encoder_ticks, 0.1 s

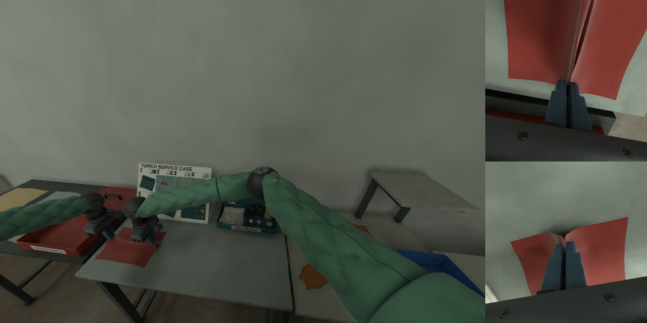R joints 80 -12 -105 76 -97 75 10, 631 391 47, 0 0 -100, -98 17 0, 3. L joints 81 76 -104 101 83 -68 -74, 666 593 44, -1 0 -100, -98 18 1, 3. Torso joints 758. Camera 155 6 723, 87 -4 -49, -4 -100 1
2963,1916,858,2918,943,2905,2164,3,2968,2918,865,3200,2991,1274,1210,3,758

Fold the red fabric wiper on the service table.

2964,1918,859,2920,944,2906,2165,1,2970,2919,867,3203,2991,1270,1210,1,758
